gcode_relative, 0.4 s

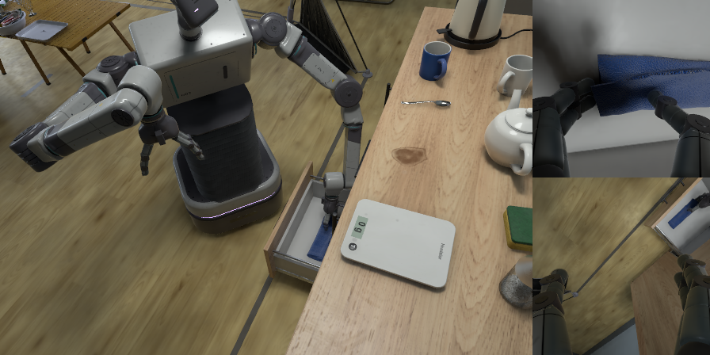R 564 -171 876, 0 0 -100, 0 100 0, 126, tips 0 -75 146, 12 74 147, -12 74 147. L 452 344 133, 12 -12 -99, 70 -70 17, 63, tips 0 41 145, 12 -39 147, -12 -39 146. Camera 1327 -98 1576, -65 14 -75, 34 93 -12

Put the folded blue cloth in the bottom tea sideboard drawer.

T2 G91 G1 X-7.0 Y7.2 Z5.5 A0.0 B0.0 C0.0 S62.6
